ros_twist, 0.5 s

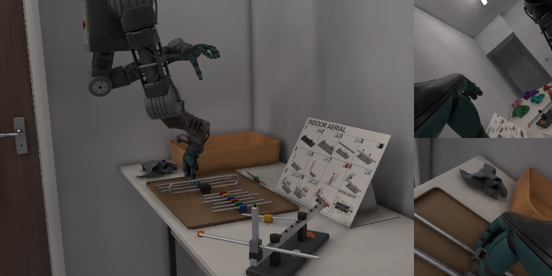R 281 121 27, 2 -20 -98, -7 98 -20, 23, tips 15 27 124, 24 65 126, 6 66 126, -10 41 66. L 359 121 459, 25 -66 -71, -24 67 -70, 96, tips 15 12 123, 21 -106 124, 4 -106 125, -13 -107 122. Base. Camera -186 -1776 579, 27 94 -20, 96 -28 -4

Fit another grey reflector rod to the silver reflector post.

right_twist: {linear: {x: -0.001, y: -0.004, z: 0.042}, angular: {x: 0.00, y: 0.00, z: 0.00}}
right_gripper: {position: 0.004}
right_thumb: {thumb_x: 0.002, thumb_y: 0.024, thumb_z: -0.007}
right_index: {index_x: -0.003, index_y: -0.012, index_z: -0.004}
right_middle: {middle_x: 0.000, middle_y: -0.012, middle_z: -0.005}
right_ring: {ring_x: 0.000, ring_y: 0.000, ring_z: -0.004}
left_twist: {linear: {x: 0.000, y: 0.000, z: 0.000}, angular: {x: 0.00, y: 0.00, z: 0.00}}
left_gripper: {position: 0.096}
left_thumb: {thumb_x: 0.000, thumb_y: 0.000, thumb_z: 0.000}
left_index: {index_x: 0.000, index_y: 0.000, index_z: 0.000}
left_middle: {middle_x: 0.000, middle_y: 0.000, middle_z: 0.000}
left_ring: {ring_x: 0.000, ring_y: 0.000, ring_z: 0.000}
cmd_vel: {linear: {x: 0.000, y: 0.000}, angular: {z: 0.000}}
